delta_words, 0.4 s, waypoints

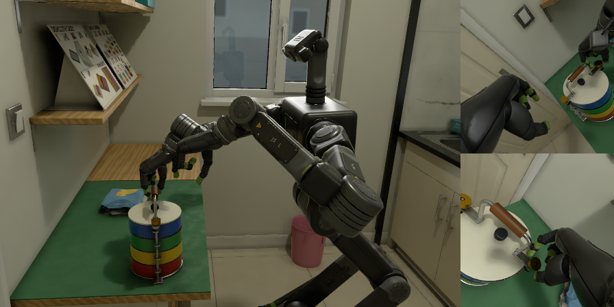R -220 500 1119, 0 100 0, -93 0 -36, 8, tips -1 30 125, 31 62 125, 7 45 70, -10 42 62, -22 41 56. L -95 360 915, -21 98 2, 97 21 -9, 26, tips 15 -18 124, 15 -75 125, 6 -44 74, -10 -40 66, -21 -39 60. Base. Camera 700, 1 31 95, 100 -3 0

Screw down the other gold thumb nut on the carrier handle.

R right 0 close 8t511511500i494488497m500500500l500500500 L right 0 close 1t500500500i500499500m500500499l500500500 B500500500
